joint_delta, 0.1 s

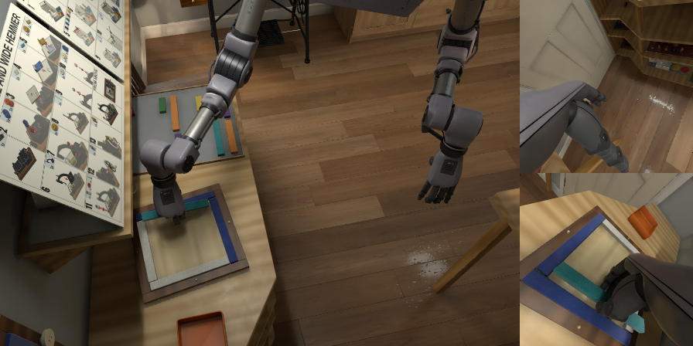R joints 21 13 63 22 -69 -48, 517 -380 861, -19 -28 -94, 75 58 -33, 21, tips 15 29 125, 22 65 125, 5 64 126, -12 41 60, -27 38 55. L joints -32 9 126 6 -80 6, 224 299 915, -38 0 -92, -92 -1 38, 96, tips 15 12 123, 26 -105 124, 5 -106 125, -16 -106 122, -40 -102 103. Torso joints 705. Base. Camera 976 65 1881, -53 -20 -82, -32 95 -3

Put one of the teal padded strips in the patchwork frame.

R516505472522494486485t501507498i500498499m500496499r500500500l500500500 L500500500500500500500 B500500500
